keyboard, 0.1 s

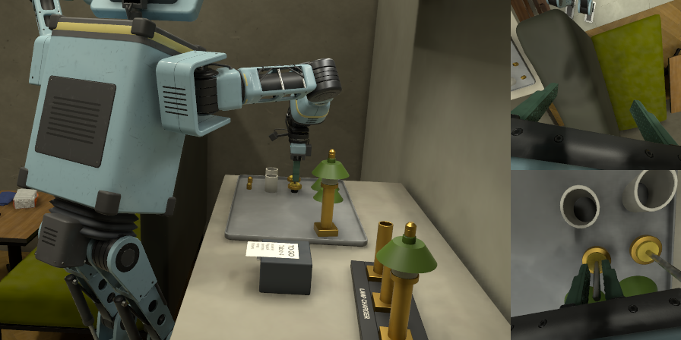R 155 503 1667, -1 100 0, 4 0 100, 19. L -375 170 1794, 0 100 0, -84 0 54, 110. Base. Camera 1382, 1 28 96, 100 -4 0

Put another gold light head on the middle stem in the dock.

R> f2
